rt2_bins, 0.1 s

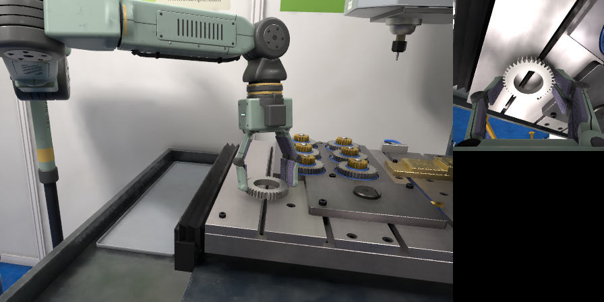R 764 -154 877, 10 -16 -98, 87 50 0, 81. Base. Camera 774 -747 1111, -14 95 -29, 99 16 4

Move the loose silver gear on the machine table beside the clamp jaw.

0 141 129 132 128 128 137 109 128 128 128
